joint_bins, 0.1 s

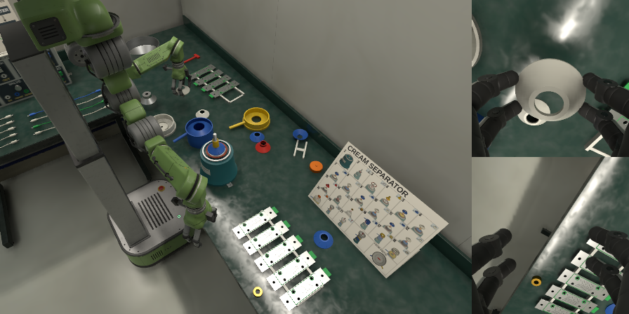R joints 88 -8 65 47 132 132 13, 97 -642 987, 0 0 -100, 86 51 0, 79, tips 19 -47 147, 18 48 147, -18 48 147, -18 -48 147. L joints -4 -13 34 82 133 130 -6, 442 170 898, -1 0 -100, 80 60 0, 63, tips 18 39 143, 18 -40 144, -18 -39 144, -18 39 143. Torso joints 838. Base. Camera -53 -1101 1919, 35 54 -77, 83 -56 -2

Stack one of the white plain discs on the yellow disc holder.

128 128 128 128 128 128 128 159 128 128 128 128 128 128 128 128 128 128 128 128 124 136 127 120 127 129 125 98 128 128 128 128 128 128 128 128 128 128 128 128 128 128 128 128
